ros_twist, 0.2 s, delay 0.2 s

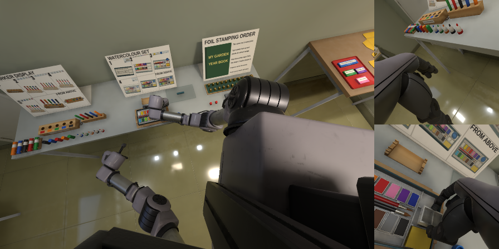R 421 -401 51, -11 23 -97, 20 -95 -25, 16, tips 14 25 124, 22 69 125, 5 45 63, -12 43 56, -28 40 51. L 622 -24 60, 0 0 -100, -100 0 0, 96, tips 15 12 123, 26 -105 124, 5 -106 125, -16 -106 122, -40 -102 103. Base. Camera 170 -51 888, 6 -31 -95, -98 -19 0

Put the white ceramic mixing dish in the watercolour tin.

right_twist: {linear: {x: 0.000, y: 0.000, z: 0.000}, angular: {x: 0.00, y: 0.00, z: 0.00}}
right_gripper: {position: 0.001}
right_thumb: {thumb_x: 0.000, thumb_y: 0.000, thumb_z: 0.000}
right_index: {index_x: 0.000, index_y: 0.000, index_z: 0.000}
right_middle: {middle_x: 0.000, middle_y: 0.000, middle_z: 0.000}
right_ring: {ring_x: 0.000, ring_y: 0.000, ring_z: 0.000}
right_little: {little_x: 0.000, little_y: 0.000, little_z: 0.000}
left_twist: {linear: {x: 0.000, y: 0.000, z: 0.000}, angular: {x: 0.00, y: 0.00, z: 0.00}}
left_gripper: {position: 0.096}
left_thumb: {thumb_x: 0.000, thumb_y: 0.000, thumb_z: 0.000}
left_index: {index_x: 0.000, index_y: 0.000, index_z: 0.000}
left_middle: {middle_x: 0.000, middle_y: 0.000, middle_z: 0.000}
left_ring: {ring_x: 0.000, ring_y: 0.000, ring_z: 0.000}
left_little: {little_x: 0.000, little_y: 0.000, little_z: 0.000}
cmd_vel: {linear: {x: 0.000, y: 0.000}, angular: {z: 0.00}}
